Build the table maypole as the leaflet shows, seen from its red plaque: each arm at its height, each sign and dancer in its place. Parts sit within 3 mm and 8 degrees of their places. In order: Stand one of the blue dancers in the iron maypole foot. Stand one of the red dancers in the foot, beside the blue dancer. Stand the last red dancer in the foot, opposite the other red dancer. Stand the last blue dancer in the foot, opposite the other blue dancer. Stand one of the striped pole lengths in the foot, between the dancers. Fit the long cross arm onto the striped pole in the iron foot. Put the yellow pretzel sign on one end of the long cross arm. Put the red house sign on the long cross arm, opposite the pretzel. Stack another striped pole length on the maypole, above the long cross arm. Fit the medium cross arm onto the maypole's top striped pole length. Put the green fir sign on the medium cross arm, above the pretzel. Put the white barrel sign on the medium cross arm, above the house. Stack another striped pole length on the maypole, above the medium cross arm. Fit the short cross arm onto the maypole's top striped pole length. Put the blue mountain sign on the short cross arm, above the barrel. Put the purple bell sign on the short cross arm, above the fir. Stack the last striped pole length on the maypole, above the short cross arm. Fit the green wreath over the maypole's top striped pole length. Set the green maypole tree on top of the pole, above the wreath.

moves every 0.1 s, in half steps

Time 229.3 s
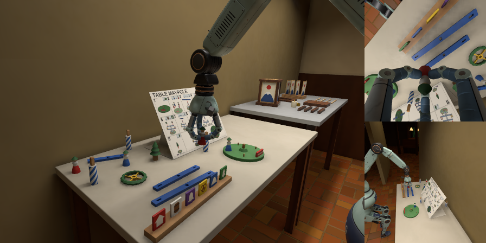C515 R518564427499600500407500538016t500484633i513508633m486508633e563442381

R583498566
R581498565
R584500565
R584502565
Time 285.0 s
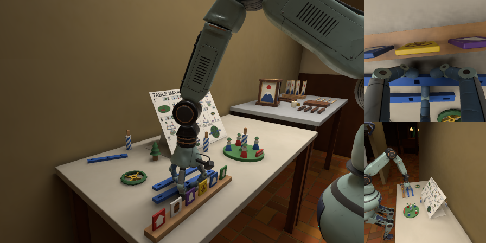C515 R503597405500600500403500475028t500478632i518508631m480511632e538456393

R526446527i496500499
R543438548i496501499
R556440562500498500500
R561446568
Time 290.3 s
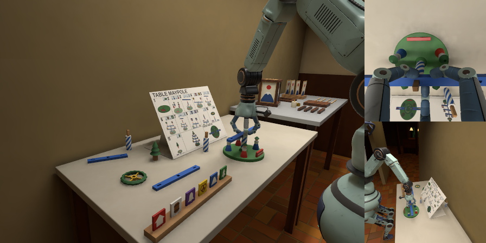C515 R566577476502600502404503472027t500478631i518508631m480512632e578447421

R500500500500502500500
hold
hold
Rm504497498
Rt500501500i499500500m501499500
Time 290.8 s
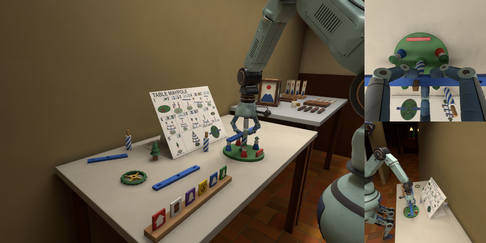C515 R566577476502600502404503472027t500478631i518508631m480511632e578447421

Rt500499500i501501500m499501500
Rt500496500i503502500m498502500
Rt500494500i505503500m496503500
Rt500493501i508505501m495503500
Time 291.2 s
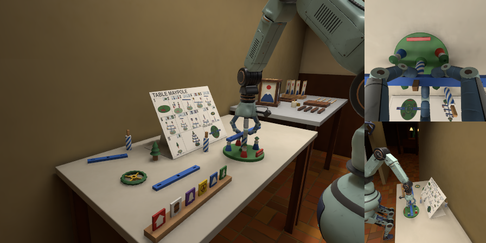C515 R566577476502600502404503472035t500474631i521510631m477514632e578447421

Ri505505501m497502500
Rt500498501
R500496500
R498474499
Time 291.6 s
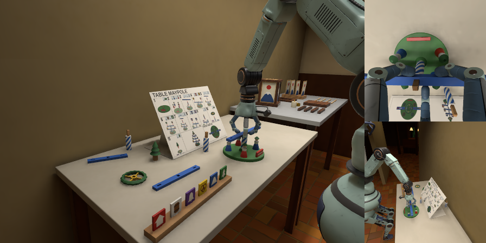C515 R566576476502600502404503472043t500471632i525514632m475515632e578447421

R496450493500502500500
R481444470500510500500
R465454445500520500500
R451474425498526499500
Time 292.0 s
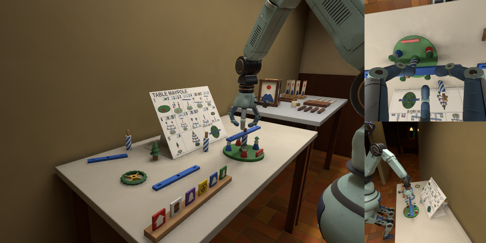C515 R561566468502600502402503482043t500471632i525515632m475515632e578440412

R442492413498530501500
R439504408499532502500
R439510408499532502500
R437514407498532501500
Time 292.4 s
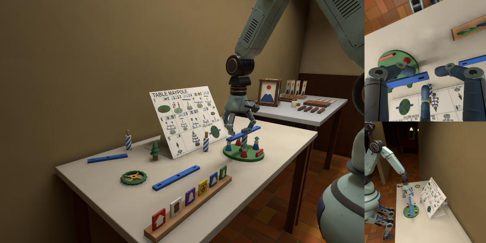C515 R548567448502600501400502506043t500471632i525515632m475515632e574435402

R437518407497532503500
R439520408499532504500
R439522410499532502500
R439526410498532501500
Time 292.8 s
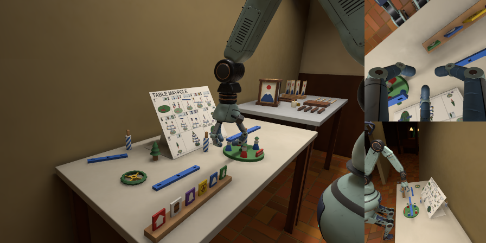C515 R535571428502600501404502529043t500471632i525515632m475515632e568434396

R439526410497530503500
R439526408497532503500
R439526408498532501500
R440526412498530501500
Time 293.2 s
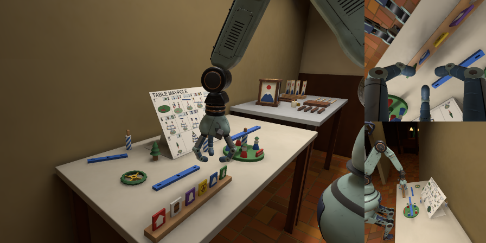C515 R522577408501600500414501551043t500471632i525515632m475515632e560437391

R444526415499528504500
R456520433499524504500
R468514455498516501500
R483508477498508501500
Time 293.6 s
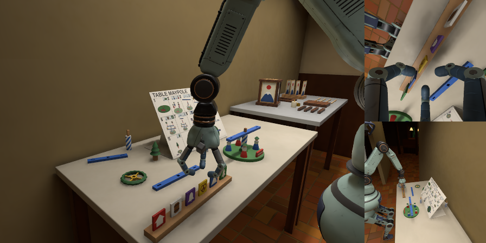C515 R514580395500600500423500563043t500471632i525515632m475515632e552440386

R496502493
hold
hold
R502518499t500507500i496498500m504497500
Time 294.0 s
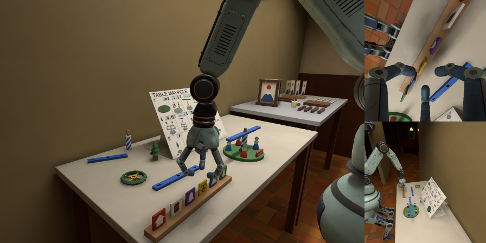C515 R513581395500600499423500564043t500471632i525515632m475515632e552440386

R504534499
R504542499
R502542501t500503500i496498500m504498500
R500536500t500498500i499499500m502499500
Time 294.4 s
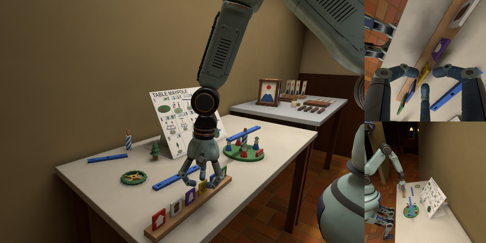C515 R514590395500600499423501564031t500478633i520512632m479512632e546445388

R500524500t500501499i496498498m504498498
R500512500t500499500i499499500m501499500
Rt500502499i497498499m504498498
Rt500500501i500500501m500500501
Rt500502499i497498499m503498499
Rt500501500i500500501m500500501
Rt500504500i497498501m503498501
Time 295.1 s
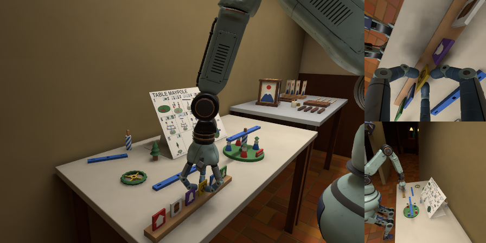C515 R514592395500600499423500564025t500479632i517510631m483510631e544448389

Rt500504501i497498501m503498501
Rt500504501m504498501
Rt500504500i496498500m504498500
Rt500504500i496498500m504498500
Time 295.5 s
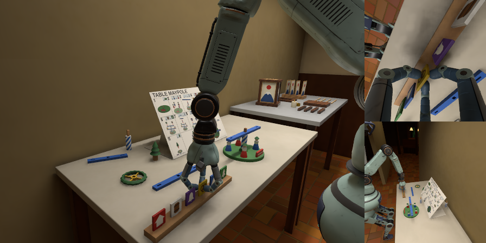C515 R514592395500600499423500564017t500483633i514508632m486508633e544448389

Rt500504500i496498500m505497500
Rt500504500i496498500
Rt500504500i496497500m505497500
Rt500499500i496497500m501500500
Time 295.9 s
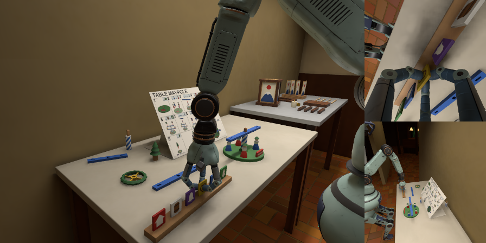C515 R514592395500600499423500564008t500487633i510506633m491506633e544448389

Ri496497500
Ri495497499m499500499
Rt500502499i499499499m502498499
Rt500505498i498498497m505497497
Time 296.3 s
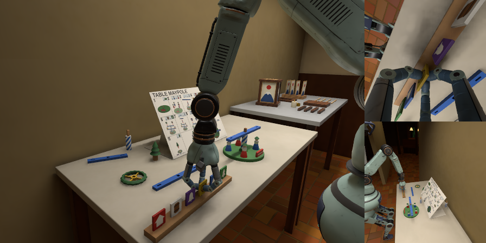C515 R514592395500600499423500564006t500485633i506504633m491505633e544448389

Rt500506497i497497496m507496496
R500492500m505496496
R500482500i496497496
R502468501
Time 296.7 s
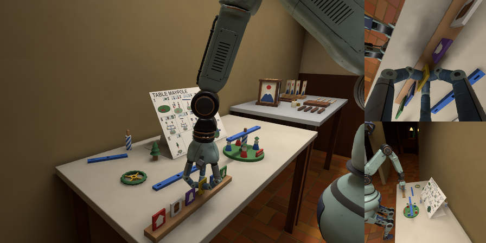C515 R514590395500600499423500564004t500487632i507504632m493505632e545446388

R503454503
R510432519
R521422539502502499500
R533434564
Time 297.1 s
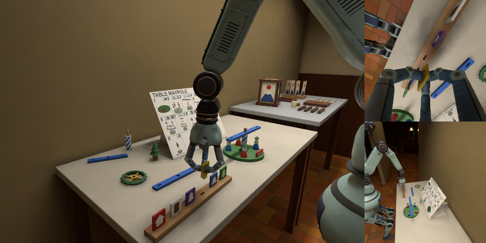C515 R517577399500600500423500564004t500487632i507504632m493505632e556437386

R543454581500502500500
R548468593
R550476596502502501500
R550480596504504501500
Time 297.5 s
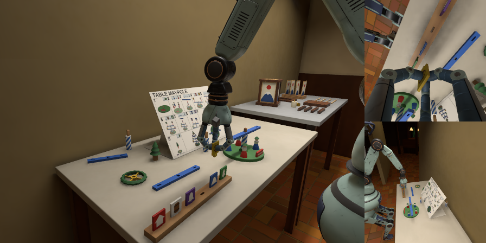C515 R526569418499600500424499565004t500487632i507504632m493505632e566433391

R550480596
R551480598502502501500
R550480596504502501500
R550482594i496496497m504495497
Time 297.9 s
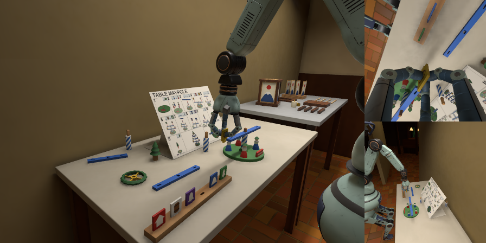C515 R537564439497600501425497567004t500487632i507504632m493505632e572433396

R548482593502502499500
R544486586502504499500
R538496570
R524516543502502501500
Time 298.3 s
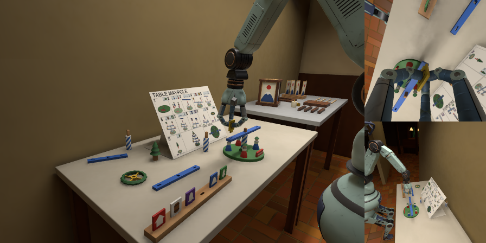C515 R547561457497600502427497568003t500487633i507504632m493505632e575435403

R511530521
R502524507
hold
hold
